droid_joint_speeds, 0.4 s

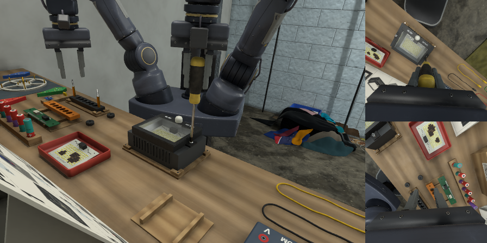R joints 26 16 44 96 -31 81 -22, 425 -227 971, 0 0 -100, 72 -69 0, 39. L joints -1 25 26 78 -29 88 -139, 480 153 1013, 1 0 -100, -22 98 -1, 29. Torso joints 404. Base. Camera 978 285 1163, -86 -27 -43, -32 94 5

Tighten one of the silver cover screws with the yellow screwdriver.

[0.00, 0.00, 0.00, 0.00, 0.00, 0.00, 0.00, 0.64, 0.21, 0.08, 0.34, -0.02, -0.15, 0.07, -1.26, 1.00, 0.001, 0.000, 0.000, 0.000]
